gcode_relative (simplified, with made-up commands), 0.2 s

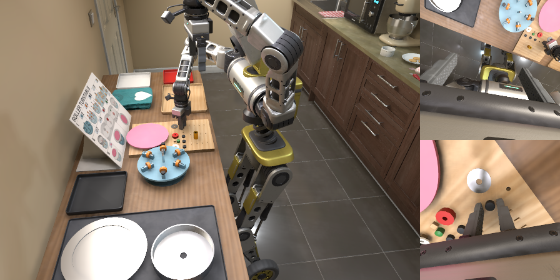R 295 -259 32, 0 0 -100, -62 -78 0, 23. L 307 152 548, 0 0 -100, 0 -100 0, 110. Base. Camera 506 1025 921, -21 -77 -60, -96 26 0

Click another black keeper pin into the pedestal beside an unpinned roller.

T1 G91 G1 X0.0 Y0.0 Z0.0 A0.0 B0.0 C0.0 S0.5
